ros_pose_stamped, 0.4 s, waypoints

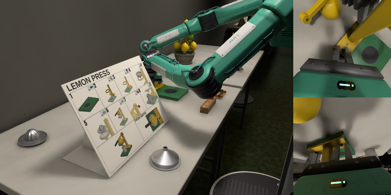R 646 -30 42, -49 17 -85, -33 -95 0, 16. L 656 84 42, 23 -46 -86, -89 -45 0, 15. Base. Camera 158 1221 500, 38 -84 -39, -91 -41 0
right_pose: {position: {x: 0.6463, y: -0.0295, z: 0.0417}, orientation: {x: -0.950, y: 0.159, z: 0.265, w: 0.046}}
right_gripper: {position: 0.0160}
left_pose: {position: {x: 0.6561, y: 0.0837, z: 0.0417}, orientation: {x: 0.821, y: -0.504, z: 0.229, w: 0.140}}
left_gripper: {position: 0.0155}
base: {forward: 0.0000, left: 0.0000, turn_left: 0.000}

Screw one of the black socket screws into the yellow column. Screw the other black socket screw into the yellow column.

right_pose: {position: {x: 0.6465, y: -0.0301, z: 0.0412}, orientation: {x: -0.949, y: 0.167, z: 0.263, w: 0.045}}
left_pose: {position: {x: 0.6553, y: 0.0819, z: 0.0414}, orientation: {x: 0.817, y: -0.511, z: 0.227, w: 0.140}}
base: {forward: 0.0001, left: 0.0000, turn_left: 0.000}
